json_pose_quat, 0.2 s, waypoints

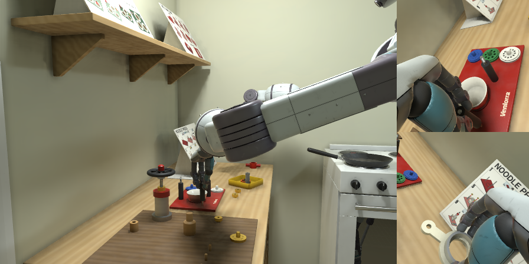R 762 -620 205, 0 0 -100, 84 54 0, 54, tips 22 19 153, 34 92 155, 9 95 154. L 731 -78 101, -1 1 -100, -80 60 1, 9, tips 21 -42 153, 33 -70 154, 9 -72 154. Base. Camera 281 1089 457, 37 -92 -12, -93 -37 -1
{"right": {"position": [0.762, -0.620, 0.205], "rotation": [0.001, 0.480, 0.877, 0.001], "gripper": 0.054, "thumb": [0.022, 0.019, 0.153], "index": [0.034, 0.092, 0.155], "middle": [0.009, 0.095, 0.154]}, "left": {"position": [0.731, -0.078, 0.101], "rotation": [0.001, 0.447, -0.895, -0.005], "gripper": 0.009, "thumb": [0.021, -0.042, 0.153], "index": [0.033, -0.070, 0.154], "middle": [0.009, -0.072, 0.154]}, "base": [0.000, 0.000, 0.000]}

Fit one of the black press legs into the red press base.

{"right": {"gripper": 0.039, "thumb": [0.022, 0.037, 0.151], "index": [0.033, 0.085, 0.153], "middle": [0.009, 0.084, 0.151]}, "left": {"position": [0.731, -0.077, 0.099], "gripper": 0.000, "thumb": [0.022, -0.055, 0.149], "index": [0.032, -0.063, 0.152], "middle": [0.008, -0.065, 0.151]}}
